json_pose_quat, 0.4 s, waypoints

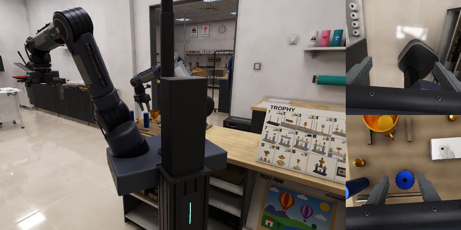R 622 -108 999, 18 -29 -94, -85 -52 0, 51. L 278 441 1183, 0 0 -100, 50 -86 0, 110. Base. Camera -768 320 1361, 88 -40 -27, -42 -91 0
{"right": {"position": [0.622, -0.108, 0.999], "rotation": [0.086, 0.860, -0.481, 0.150], "gripper": 0.051}, "left": {"position": [0.278, 0.441, 1.183], "rotation": [0.000, 0.966, 0.260, 0.001], "gripper": 0.110}, "base": [0.000, 0.000, 0.000]}

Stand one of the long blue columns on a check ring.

{"right": {"position": [0.618, -0.110, 0.960], "rotation": [0.086, 0.857, -0.484, 0.154]}}
